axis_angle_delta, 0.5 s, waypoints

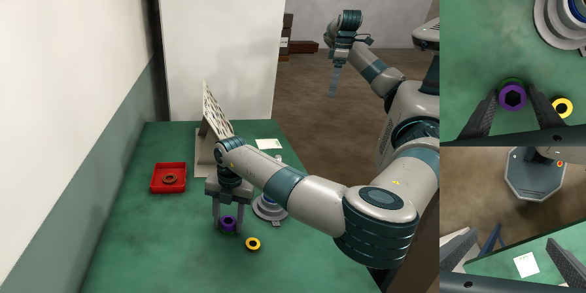R 339 -155 273, 0 0 -100, 0 100 0, 128. L 525 490 16, 0 0 -100, -99 -14 0, 57. Base. Camera 321 998 616, 36 -78 -51, -90 -43 1

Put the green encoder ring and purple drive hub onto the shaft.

right position: 0.0 0.0 0.0
left position: 0.1 0.0 5.1; rotation: -0.62 0.76 -0.19 0.1; gripper: 4.7
base: 0.0 0.0 0.0
